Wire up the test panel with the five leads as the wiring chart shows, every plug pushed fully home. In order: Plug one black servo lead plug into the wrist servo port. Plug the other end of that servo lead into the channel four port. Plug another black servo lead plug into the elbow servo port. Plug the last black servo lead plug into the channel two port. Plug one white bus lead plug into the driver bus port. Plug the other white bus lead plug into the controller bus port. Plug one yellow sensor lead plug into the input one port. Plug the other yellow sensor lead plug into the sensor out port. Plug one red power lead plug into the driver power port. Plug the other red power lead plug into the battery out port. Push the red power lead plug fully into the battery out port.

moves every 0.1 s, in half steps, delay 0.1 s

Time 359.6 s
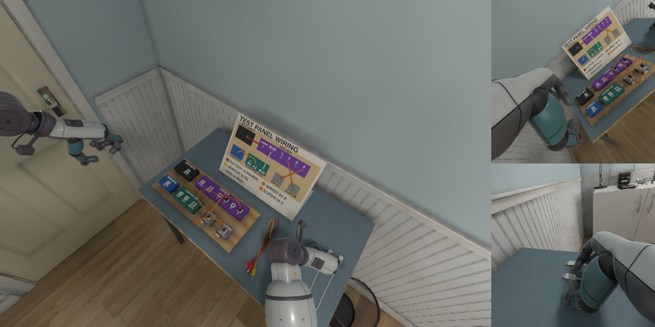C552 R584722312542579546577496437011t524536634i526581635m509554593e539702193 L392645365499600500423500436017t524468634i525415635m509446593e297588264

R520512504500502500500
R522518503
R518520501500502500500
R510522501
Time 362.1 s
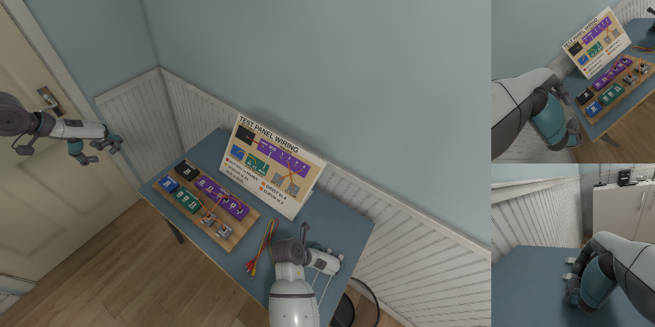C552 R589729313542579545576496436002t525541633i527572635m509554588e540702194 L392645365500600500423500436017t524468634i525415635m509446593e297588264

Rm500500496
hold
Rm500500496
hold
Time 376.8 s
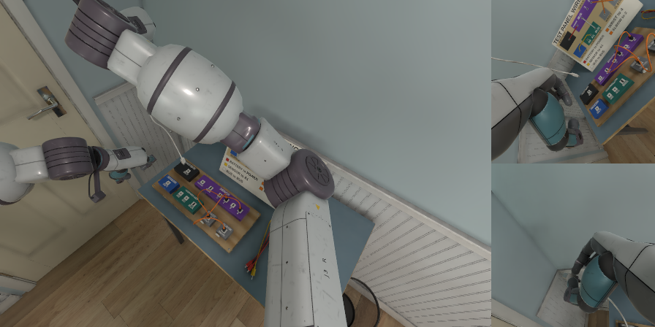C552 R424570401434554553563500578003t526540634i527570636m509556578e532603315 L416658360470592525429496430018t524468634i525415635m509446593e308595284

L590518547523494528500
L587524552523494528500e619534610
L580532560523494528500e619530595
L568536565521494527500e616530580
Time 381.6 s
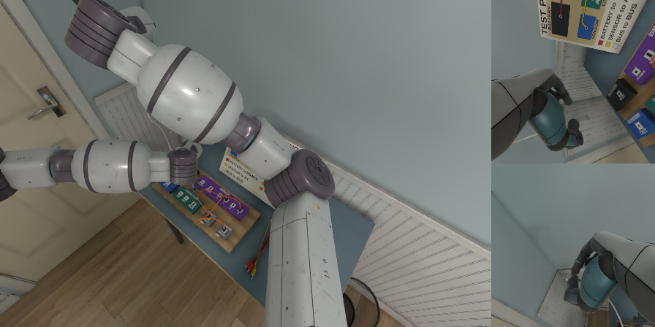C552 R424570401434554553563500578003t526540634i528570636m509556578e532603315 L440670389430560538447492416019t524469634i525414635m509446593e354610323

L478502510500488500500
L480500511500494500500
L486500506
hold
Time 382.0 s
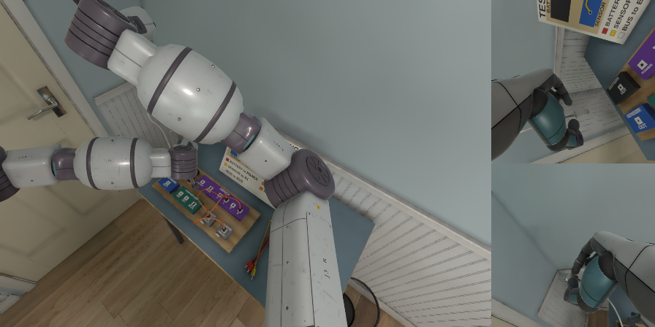C552 R424570401434554553563500578003t526540634i528570636m509556578e532603315 L435671392427561532454492411019t524470634i525414635m509446593e354610323

hold
hold
L501506503498498499500
L501514503498496499500
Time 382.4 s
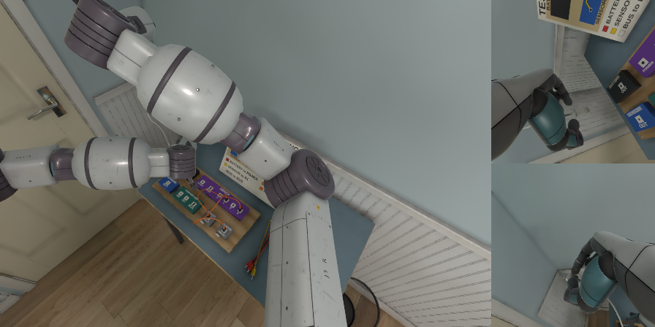C552 R424570401434554553563500578003t526540634i528570636m509556578e532603315 L434671392427560532454492411019t524470634i525414635m509446593e353610322

L499516502498496499500
L499512502499498497500
L499506502
L498504499t500498500i500502500
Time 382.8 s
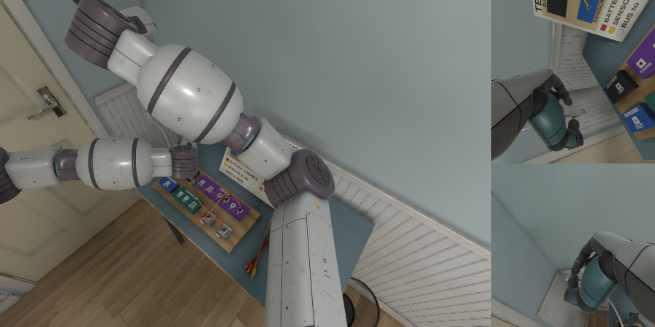C552 R424570401434554553563500578003t526540634i528570636m509556578e532603315 L434674392427562529456491410019t524470634i525414635m509446593e354612323

L499502497t500498499i500502499
L499500496t501493498i501507498m500500498
L499500497t500498500i500502500m499500500
Lt500497499i500503499m500500499
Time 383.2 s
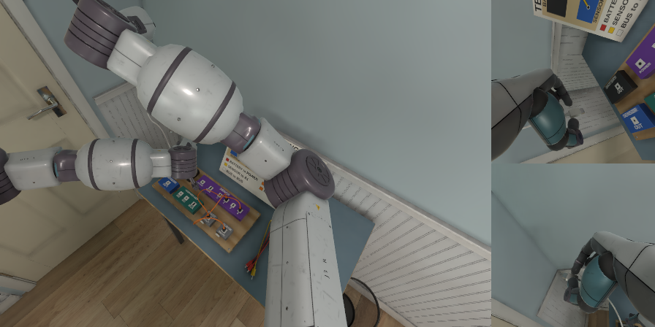C552 R424570401434554553563500578003t526540634i528570636m509556578e532603315 L434674392427562529456491410015t524467633i526417634m509446592e354612322

Lt500493498i501507498m500500496
Lt500500501i500502501m500500501
Lt500499502i500503502
Lt500499502i500502502
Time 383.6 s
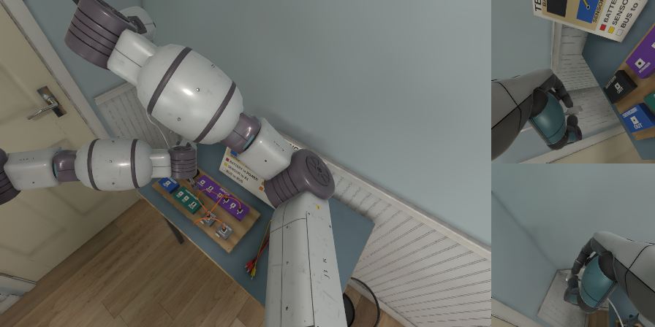C552 R424570401434554553563500578003t526540634i528570636m509556578e532603315 L433674392427562529456491410006t524461632i527423633m509446590e354612322

Li501504500
Lt500496500i501505500
Lt500495499i501505500
Lt500497499i500503499
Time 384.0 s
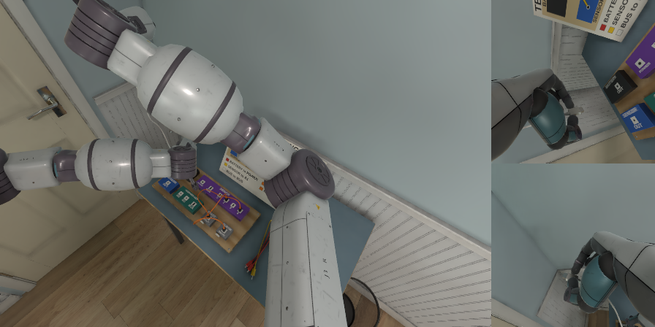C552 R424570401434554553563500578003t526540634i528570636m509556578e532603315 L433674392427562529456491410005t524461634i527426635m508446593e354612322

Lt501489495i501510495m500500497
Lt502482491i503516490m500501496
Lt503480490i504518490
Lt503481491m500500496
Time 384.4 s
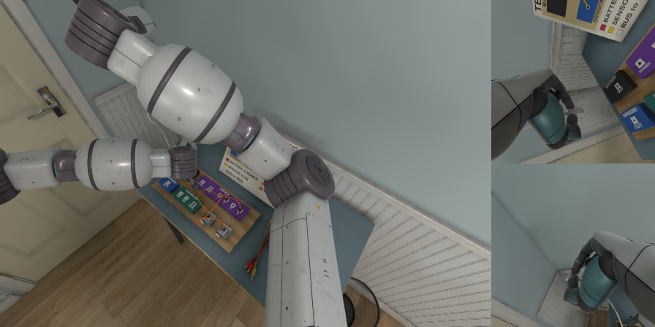C552 R424570401434554553563500578003t526540634i528570636m509556578e532603315 L434674392427562529456491410001t524459633i527428635m508446591e354612322

Lm500500496
Lm500500496
Li504518490m500500496
R501504498 L501502498
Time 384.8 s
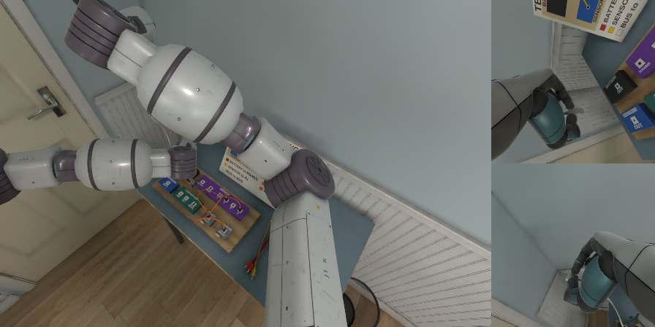C552 R424570401434554553563500578003t526540634i528570636m509556578e532603315 L434674392427562529456491410000t523458633i527428635m508446586e354612322

R509520486 L505516489m500500496
R517538472 L511532478504504499500
R527558460e541546483 L523548459509508497500m500500497e502526494
R530570449t500512494i501489494e549554477 L532556443512512495500m500499498e504532493
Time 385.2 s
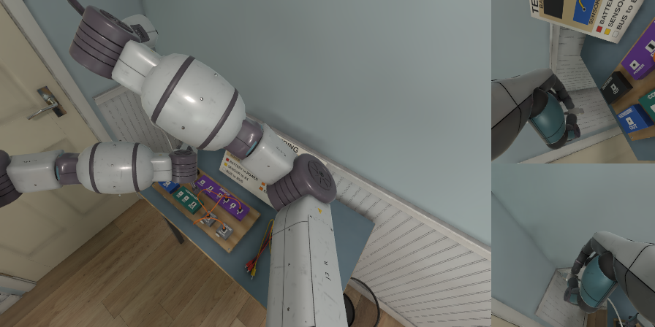C552 R426574397434554553563500578003t526540634i528570636m509556578e535607314 L435678389428562531455492411000t523458633i527428635m508446581e354615322

R535576442t501514493i502487493e553560472 L541558427514514494500e507540490
R535580442t501516492i503485491e552562468 L543554421514514494500e510544488
R534580444t501518491i503483490e551560463 L541556423514514494500m500499499e514548490
R532580443t502520490i504482489e549558463 L537562428514514494500e514550488
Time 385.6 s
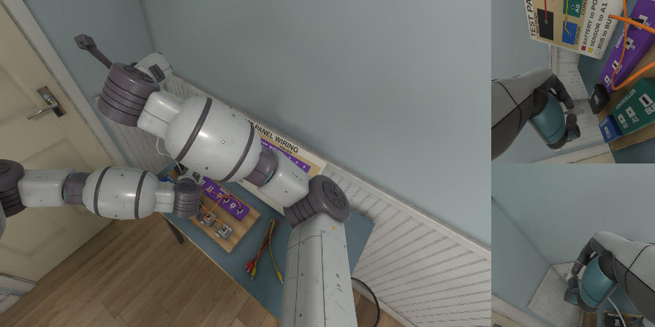C552 R433590385434553553563500578003t526540634i527570637m509556578e546620308 L443690375434561544447503415001t523458633i527428635m508445580e356623320

R529574448t502520489i503481488e545552464 L530568444513512493500e515548486
R526560458i501481487e537542468 L521566465511510493500e510542486
R520546470e527530475 L510556480508508496500e508530488
R512532481e518520483 L503542490
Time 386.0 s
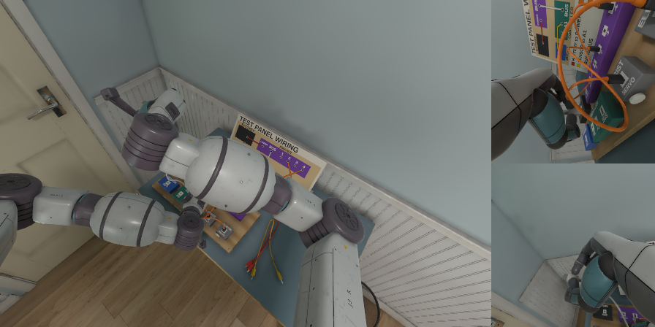C552 R440606374434553553563500578003t525540634i527570637m509556578e556632300 L451704363442560555440514422001t523458633i527428635m508444579e358633317

R505514489t503519490i503482488e509508490 L501518498
Rt503515492i503486491m500500499e503502497
Rt502510495i501490494 L500502500501500498500
hold
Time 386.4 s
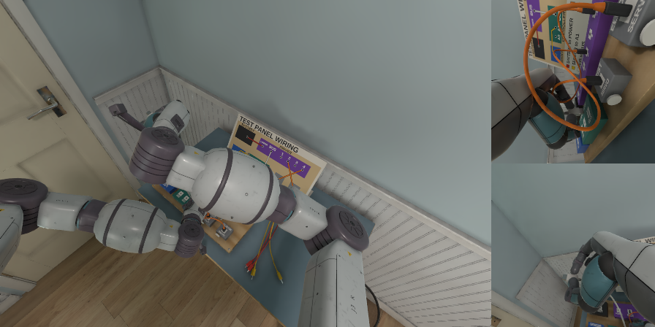C552 R441610371434554553563500578002t526541634i530570637m509556578e558634298 L451709362443559557438516423001t523458633i527428635m508444579e359635316

Rt501509496
Rm500500501 L499498502
hold
hold
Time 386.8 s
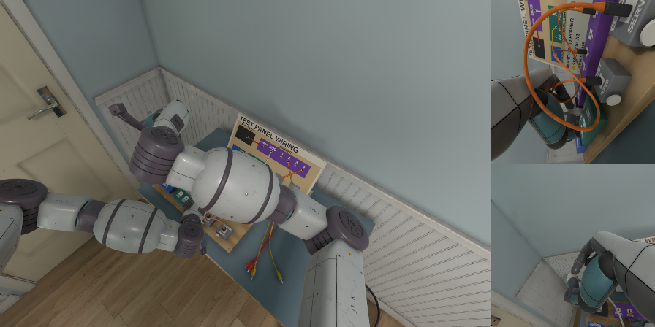C552 R441610371434554553563500578003t526540634i527570637m509556578e558634298 L451709362444559558438516423001t523458633i527428635m508444579e359636316

L501502498496502507500
L501504498492504512500
L500502500493504510500
L500502500493502508500
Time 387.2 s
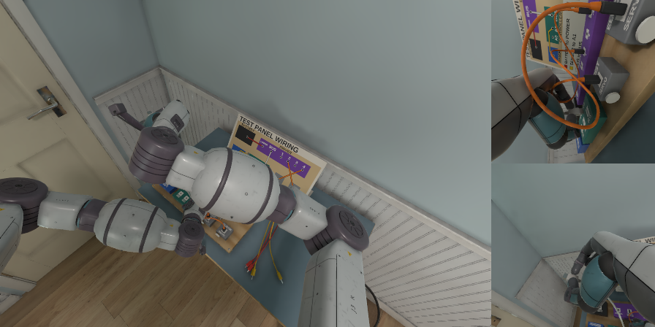C552 R441610371434554553563500578003t526540634i527570637m509556578e558634298 L451710362442558557437511423001t523458633i527428635m508444579e360635317

L500504500
L500506500
L500506500
L500504500
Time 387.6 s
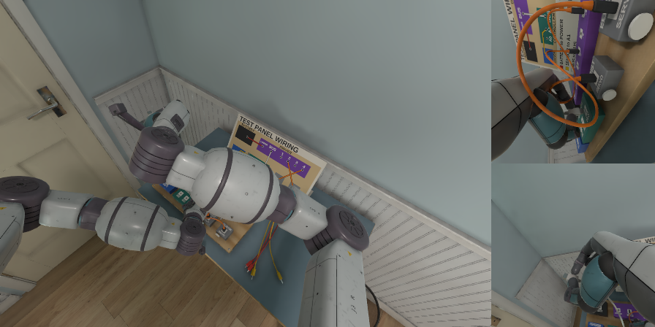C552 R441610371434554553563500578003t526540634i527570637m509556578e558634298 L451711362440558556436507424001t523458633i527428635m508444579e361635317

L500506500
L500508500
L500510500
L498510499
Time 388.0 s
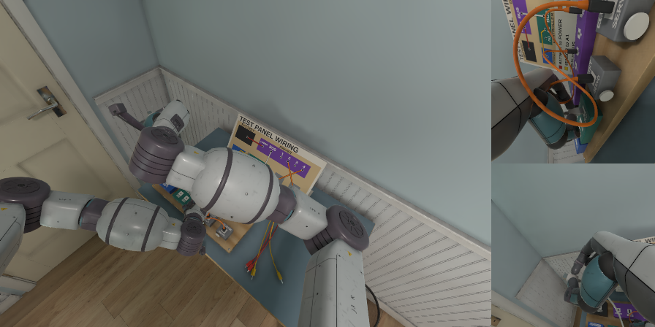C552 R441610371434554553563500578003t526540634i527570637m509556578e558634298 L451712362440558556436507424001t523458633i527428635m508444579e361635317

L498512499
L497514501499500502500
L496516501
L496518501
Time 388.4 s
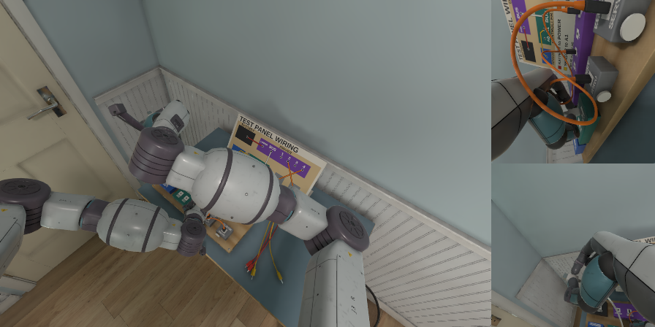C552 R441610371434554553563500578003t526540634i527570637m509556578e558634298 L451713362440558556436507424001t522457632i527428635m508444579e361636316

L496518501
L496520501e504502501
hold
hold
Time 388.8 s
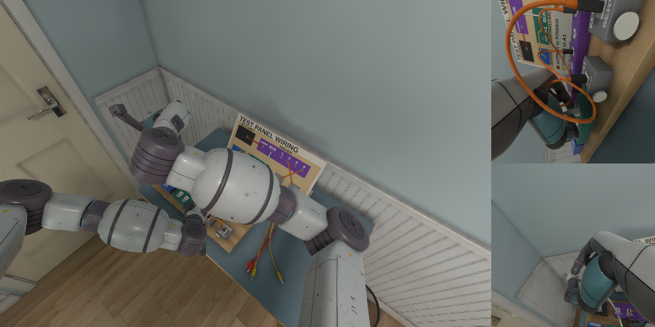C552 R441610371434554553563500578003t526540634i527570637m509556578e558634298 L451714362440558556436507424001t521457632i527428635m508444579e361636316

hold
hold
L497510501
L498506499
Lt504487494i502512493m500501503
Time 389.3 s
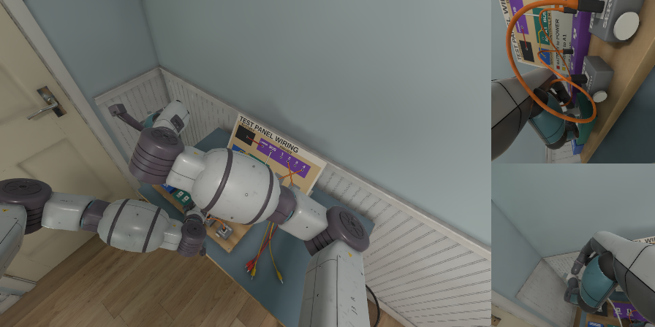C552 R441610371434554553563500578003t526540634i527570637m509556578e558634298 L451714362440558555436507424001t521457632i527428635m508444579e361636317

L499504502500500500500t503498499i500501498m500502509
Lt502505501i499493500m500500510
Lt503506501i499492500m500500508
Lt502506501i499493501m500500503
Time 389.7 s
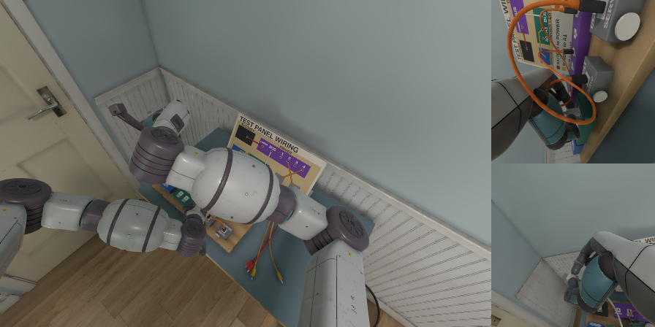C552 R441610371434554553563500578003t526540634i527570637m509556578e558634298 L451714362441558555436507424003t523459632i527426635m508446586e361636317

L500500500t501503500i500497500m500500503
Lm500500504
Lt500499500i500501500m500500505
hold
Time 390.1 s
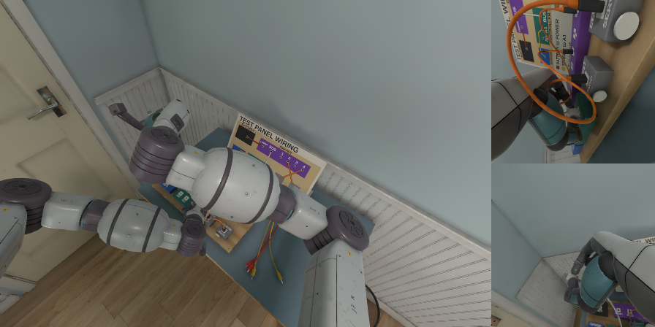C552 R441610371434554553563500578003t526540634i527570637m509556578e558634298 L451714362441558555436507424011t525464633i526419635m508446591e361636316

L501498498
L505478491
L508456480
L502438461m500500499e491478508
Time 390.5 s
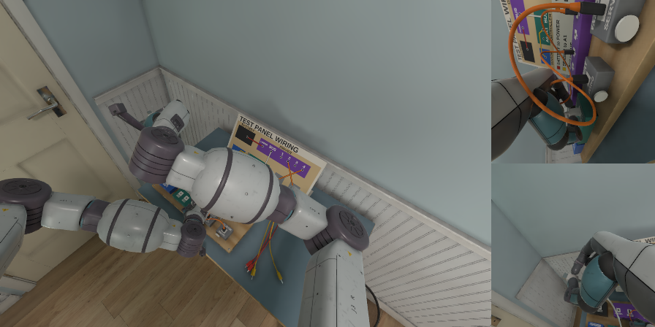C552 R441610371434554553563500578003t526540634i527570637m509556578e558634298 L451712361441558556435507424010t525463633i526420635m508446594e361636317

L489434442e480476502
L473436433495502496500e455476488
L457448428488504490500m500500499e432474475
L440462429487504488500e415470463
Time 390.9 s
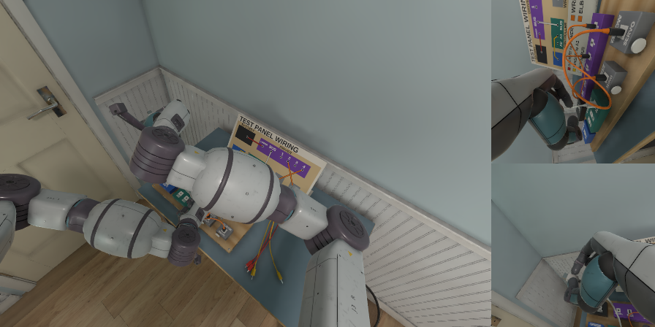C552 R441610371434554553562500578003t526540634i527570637m509556578e558634298 L449699350442560555435507425010t525463633i526420635m508446594e355631316

L428472436485502487500e403464449
L417496456484504485500e389456432
L410518474482504484500
L401528488482504484500
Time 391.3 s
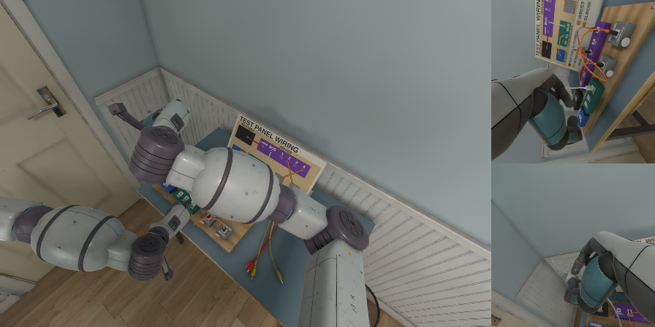C552 R441610371434554553562500578003t526540634i527570637m509556578e558634298 L435693336451571550433506426010t525463633i526420635m508446593e334623305

L399524496484504485500
L397518495485504487500e403432395
L396510491486504490500e414428392
L397498489488504490500
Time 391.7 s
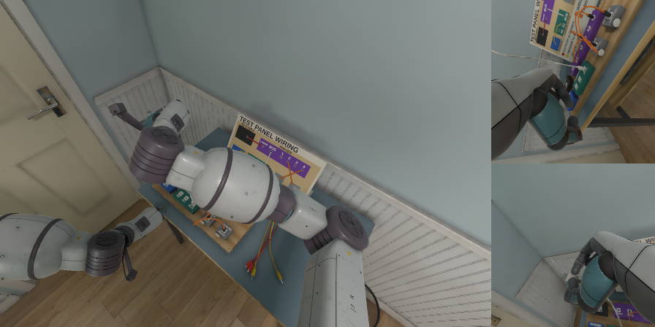C552 R441610371434554553562500578003t526540634i527570637m509556578e558634298 L414699334460581542431504428010t525463633i526420635m508446593e311611284

L397490487488502490500
L400478484489502488500
L406464486487504488500
L423444497485504487500
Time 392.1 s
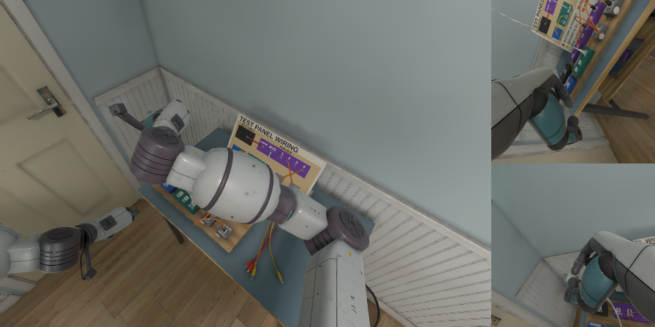C552 R441610371434554553562500578003t526540634i527570637m509556578e558634298 L392697331467587536430503429010t525463633i526420635m508446593e295596257

L447430517481504486500
L476434551481504486500
L498450575483504486500
L505472558488504490500
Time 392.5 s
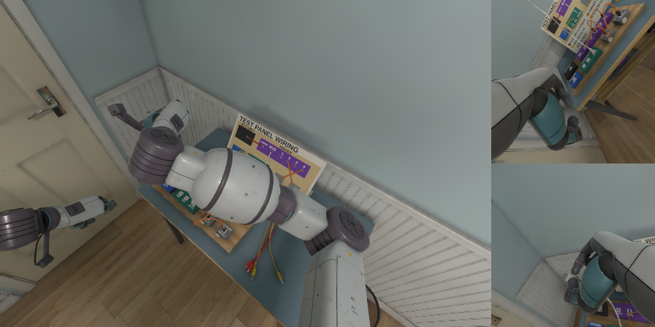C552 R441610370434554553562500578003t526540634i527570637m509556578e558634298 L381683334478594526427502431010t525463633i526420635m508446593e290586240

hold
hold
hold
hold
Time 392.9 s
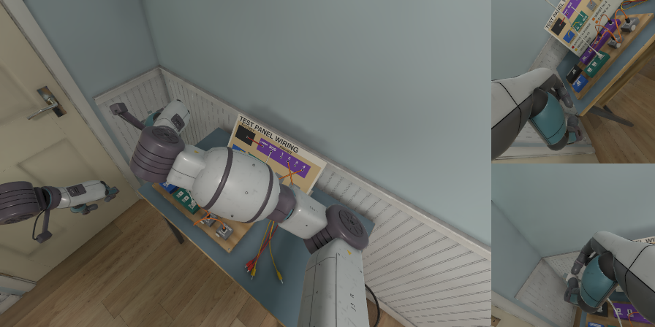C552 R441610371434554553563500578003t526540634i527570637m509556578e558634298 L382680341482596522426502432010t525463633i526420635m508446593e291586243

hold
R501504504 L501502503
L501502503
hold
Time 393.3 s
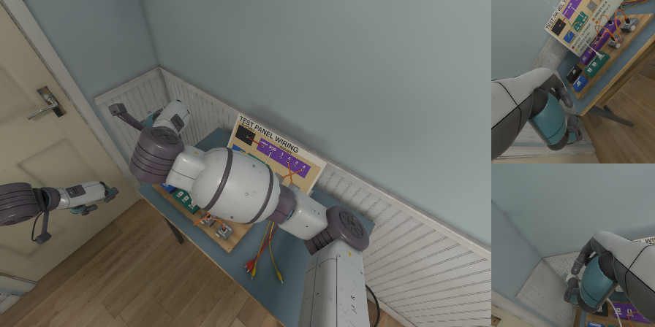C552 R441610371434554553563500578003t526540634i527570637m509556578e558634298 L382680341482596522426502432010t525463633i526420635m508446593e291586243

hold
R500500500 L509480538495500496500
L521460575488502492500
L528448586485504489500
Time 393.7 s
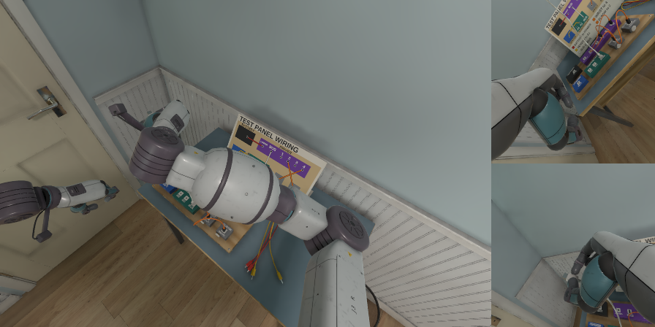C552 R441610371434554553563500578003t526540634i527570637m509556578e558634298 L382678344483596521426502432010t525463633i526420635m508446593e291587245

R498506506 L528440578485506489500
R486514512500496500500 L527424563485504489500
R471526520499494497500 L523414547485504489500
R461540530497490495500t502511495e481504507 L515416532486504490500
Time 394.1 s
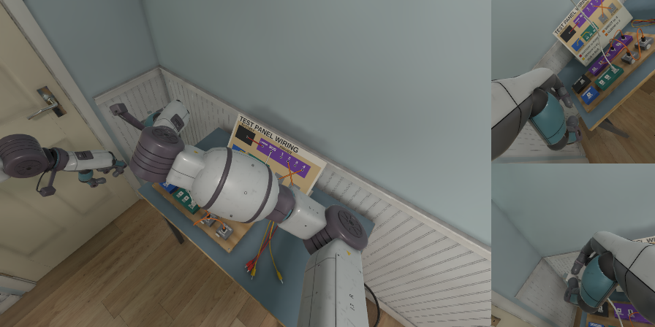C552 R440612373434554552562500579003t526540634i527570637m509556578e558635298 L389665360492599509424500435010t525463633i526420635m508446593e295589259

R455548538497484495500t502513494i502488493e486502506 L511422520488502490500
R460556540497484495500t502515493i502486491e487506502 L505438510492502493500
R466562536498484493500t502517492i503484490e487510500 L503454505495502496500
R474566532498484493500t503519490i504483489e495512496 L500476500
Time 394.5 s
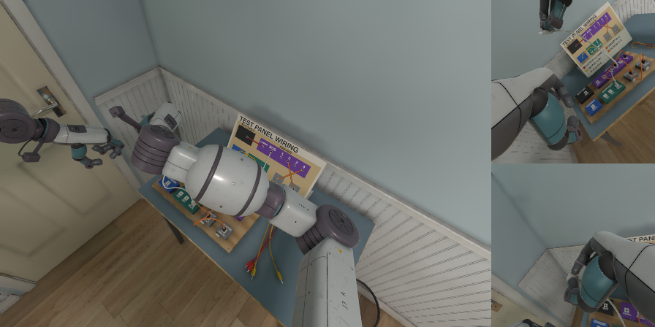C552 R431622380432558544554500584003t526540634i527570637m509556578e554636299 L392648365499600501423500437010t525463633i526420635m508446593e297588264

R481570528497484495500t503521489i504481488e500514494 L500490500
R491574522497484495500e510514488
R499578518498482493500e515514486
R508578515498482493500e520514483
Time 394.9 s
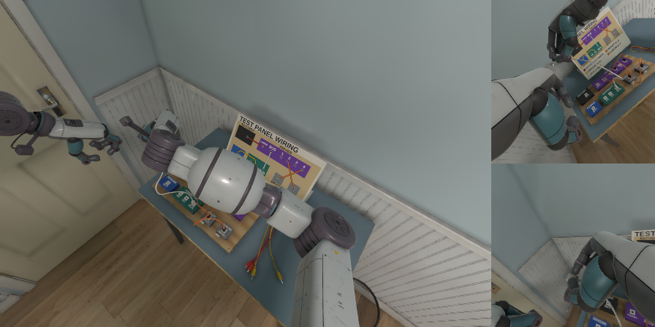C552 R426638385430562534543499590003t526540634i527570637m509556578e553639298 L392645365499600500422500437010t525463633i526420635m508446593e297588264

R514580510497484495500e524514482
R519580506498484493500e527512481
R522576505500484494500e527508481
R524576503500484494500e526506483 L500500500
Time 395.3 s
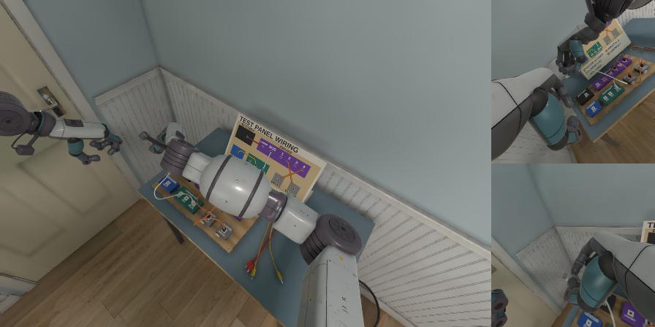C552 R428656387430567524531499595003t526540634i528570637m509556578e558641294 L392645365499600500422500437010t525463633i526420635m508446593e297588264

R525578501498484493500e526504485
R525578499498484493500e525504487
R529574501500484494500e525500487
R530576499500484494500e523498488
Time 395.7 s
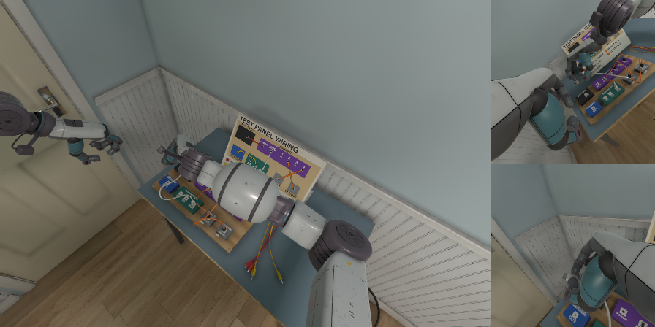C552 R433672387431571515519498598003t526540634i528570637m509556578e563642291 L392645365499600500422500437010t525463633i526420635m508446593e297588264

R530572499500484494500
R528574498498484493500
R528574498500484492500
R530574499500484492500e512486502
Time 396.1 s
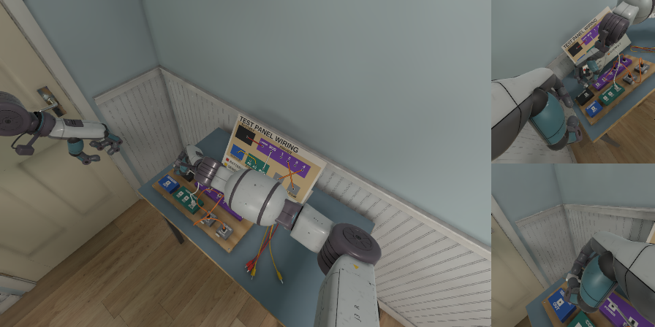C552 R439689386433574506507498600003t526540634i528570637m509556578e567642289 L392645365499600500422500437010t525463633i526420635m508446593e297588264

R530574497500484494500e511480505
R528570498500484494500t502519490i503482488e506482508
R524568497500486494500t503520489i504481487e501484509
R518552497501490496500e498490508
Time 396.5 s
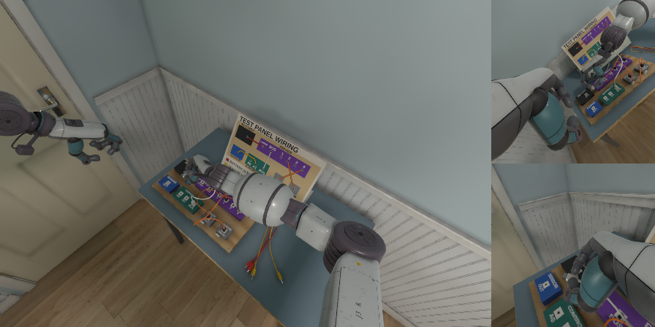C552 R446706385437578499494497600003t526540634i528570637m509556578e569639290 L392645365499600500422500437010t525463633i526420635m508446593e297588264

R511534499e497496503
R504520499501498498500e496500501
Rt502517491i503484490
Rt502513494i503488493m500500498
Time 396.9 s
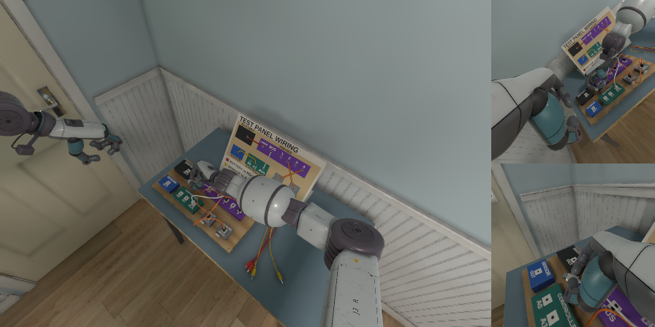C552 R448714385439579496489497599003t526540634i527570637m509556578e568638291 L392645365499600500422500437010t525463633i526420635m508446593e297588264

Rt501510495i501490494m500500499
hold
hold
hold
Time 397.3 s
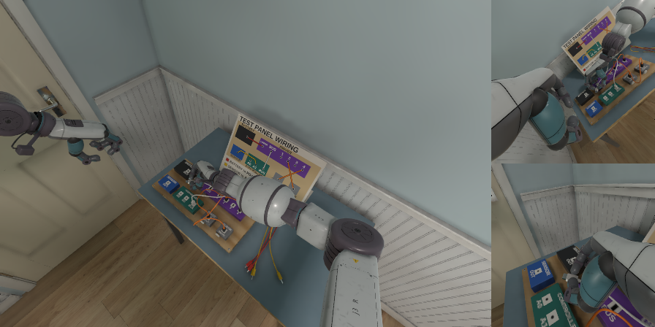C552 R448714385439579496489497599003t526540634i528570637m509556577e568638291 L392645365499600500422500437010t525463633i526420635m508446593e297588264

R499498497 L500498500
hold
hold
hold
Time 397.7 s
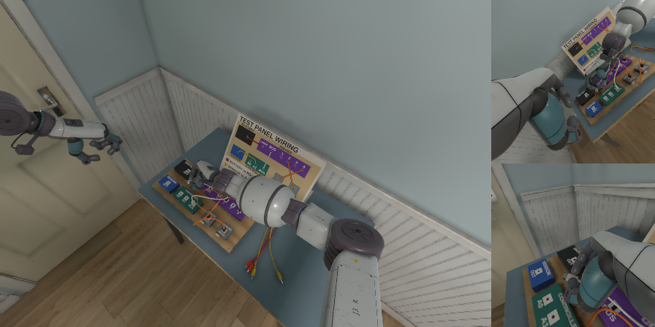C552 R448714385439579496489497599003t526540634i527570636m509556577e568638290 L392645365499600500422500437010t525463633i526420635m508446593e297588264

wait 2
R512510502t501508496i501493496m500499501
R520520502498500499500t501506497i501495497
R516522503t500505498
R503516503t499504498i500496498m500500501
